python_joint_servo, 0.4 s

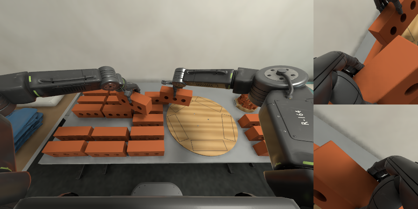R joints 96 27 -112 86 58 -64 86, 633 -120 204, 0 1 -100, 97 -24 0, 54, tips 12 5 104, 18 71 105, 3 71 105, -11 71 102, -23 71 91. L joints 102 48 -109 110 69 -48 43, 541 123 250, 0 0 -100, -87 50 0, 54, tips 13 -5 105, 18 -72 106, 4 -72 105, -10 -71 102, -22 -70 92. Torso joints 730. Base. Head 0 49. Camera 134 -2 658, 66 0 -75, 0 -100 0
right.servo_j([1.679, 0.467, -1.950, 1.497, 1.009, -1.109, 1.505])
right.gripper.move(0.054)
right.move_thumb(0.012, 0.005, 0.104)
right.move_index(0.018, 0.071, 0.105)
right.move_middle(0.003, 0.071, 0.105)
right.move_ring(-0.011, 0.071, 0.102)
right.move_little(-0.023, 0.071, 0.091)
left.servo_j([1.773, 0.829, -1.898, 1.921, 1.203, -0.833, 0.753])
left.gripper.move(0.054)
left.move_thumb(0.013, -0.005, 0.105)
left.move_index(0.018, -0.072, 0.106)
left.move_middle(0.004, -0.072, 0.105)
left.move_ring(-0.010, -0.071, 0.102)
left.move_little(-0.022, -0.070, 0.092)
torso.move(0.730)
base.move(0.000, 0.000, 0.000)
head.move(0.000, 0.851)

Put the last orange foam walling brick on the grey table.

right.servo_j([1.678, 0.467, -1.951, 1.495, 1.009, -1.109, 1.505])
right.gripper.move(0.039)
right.move_thumb(0.013, 0.049, 0.092)
right.move_index(0.017, 0.047, 0.100)
right.move_middle(0.003, 0.059, 0.102)
right.move_ring(-0.011, 0.065, 0.101)
right.move_little(-0.023, 0.066, 0.092)
left.servo_j([1.773, 0.827, -1.898, 1.918, 1.204, -0.832, 0.752])
left.gripper.move(0.039)
left.move_thumb(0.014, -0.048, 0.093)
left.move_index(0.017, -0.047, 0.101)
left.move_middle(0.004, -0.057, 0.102)
left.move_ring(-0.010, -0.065, 0.101)
left.move_little(-0.021, -0.066, 0.093)
base.move(-0.038, 0.112, 0.002)
